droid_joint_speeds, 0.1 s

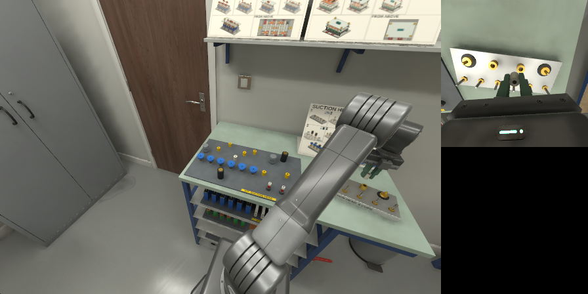R joints 31 54 50 0 76 -31, 588 -400 992, 0 0 -100, 0 -100 0, 19. Torso joints 480. Base. Camera -87 29 1533, 73 28 -63, 36 -93 0

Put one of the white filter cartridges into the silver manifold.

[0.29, 0.29, -0.49, 0.00, 0.20, -0.29, 0.91, 0.000, 0.000, 0.000, 0.00]
